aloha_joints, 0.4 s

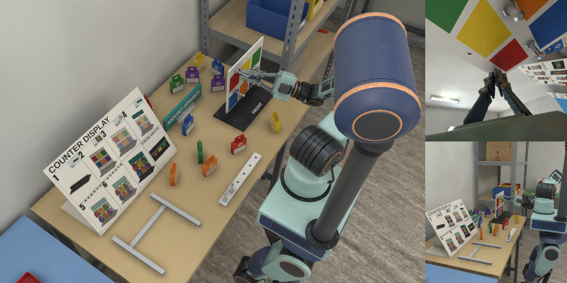R joints 105 74 38 107 60 74 -44, 410 -293 1055, 87 42 25, 1 50 -87, 7. Torso joints 416. Base. Camera -75 672 2018, 34 -52 -79, -84 -55 0
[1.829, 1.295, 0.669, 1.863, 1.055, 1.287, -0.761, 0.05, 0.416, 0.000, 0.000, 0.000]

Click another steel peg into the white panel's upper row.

[1.807, 1.293, 0.680, 1.849, 1.064, 1.265, -0.773, 0.00, 0.416, 0.000, 0.000, 0.000]
